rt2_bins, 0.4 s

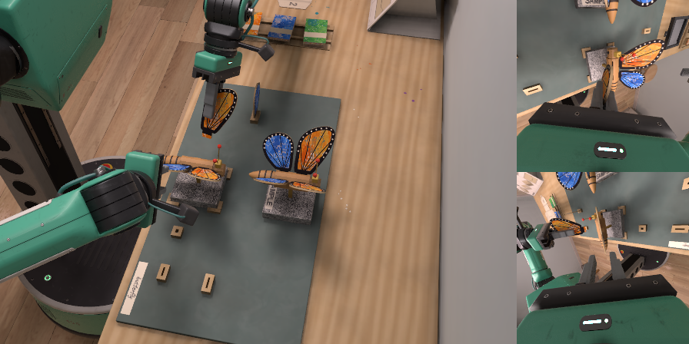R 414 -278 221, -6 71 -70, 2 -71 -71, 26. L 429 -55 164, -7 -52 -85, -21 -83 52, 2. Camera 738 -798 1015, -17 58 -80, 97 26 -1

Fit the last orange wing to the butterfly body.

0 128 128 128 128 128 128 194 132 113 121 113 142 170 254
